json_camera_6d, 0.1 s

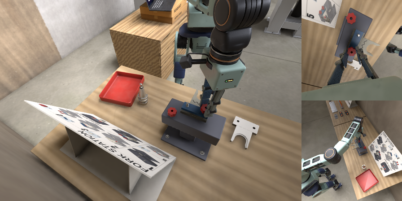R 175 19 488, 7 64 76, -14 -75 65, 30. Camera 579, -7 -65 -76
{"arm": {"position": [0.175, 0.019, 0.488], "rotation": [-0.988, 0.150, -0.036, -0.138, -0.749, 0.648], "gripper": 0.030}}

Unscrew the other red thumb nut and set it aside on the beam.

{"arm": {"position": [0.174, 0.019, 0.486], "rotation": [-0.830, 0.460, -0.314, -0.553, -0.610, 0.567], "gripper": 0.021}}
